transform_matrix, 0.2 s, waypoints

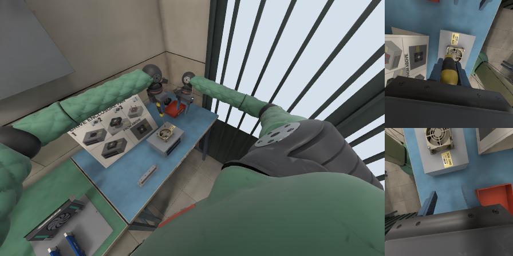R 684 -402 163, -12 41 -91, 96 28 0, 60. L 674 -256 263, 0 -1 -100, -97 -22 0, 29. Base. Head -38 50. Camera 126 -55 766, 50 -39 -77, -62 -79 0
right matrix: -0.257 0.959 -0.117 0.684 0.869 0.282 0.407 -0.402 0.424 0.003 -0.906 0.163; gripper: 0.060
left matrix: 0.224 -0.975 -0.003 0.674 -0.975 -0.224 -0.007 -0.256 0.006 0.005 -1.000 0.263; gripper: 0.029
base: 0.000 0.000 0.000
head: -0.664 0.872

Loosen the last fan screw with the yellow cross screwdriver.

left matrix: -0.243 -0.970 -0.007 0.674 -0.970 0.243 -0.004 -0.256 0.006 0.006 -1.000 0.263; gripper: 0.000
